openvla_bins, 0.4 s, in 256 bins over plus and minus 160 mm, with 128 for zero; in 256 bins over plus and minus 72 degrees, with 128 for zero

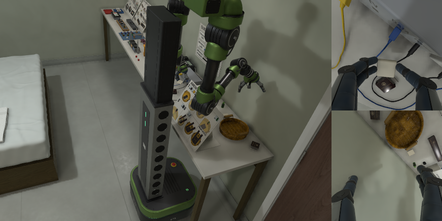R 544 -132 1637, 26 57 78, -93 -7 36, 126, tips 0 -75 146, 12 74 147, -12 74 147. L 130 -253 2181, -8 77 63, 79 44 -43, 39, tips 0 28 145, 12 -28 147, -12 -28 146. Base. Camera 1208, 8 -78 -62

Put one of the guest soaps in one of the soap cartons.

128 128 128 128 128 128 255 128 128 128 128 128 128 128 128 128 145 144 105 129 167 158 48 128 128 128 128 128 128 128 128 128 128 128 128
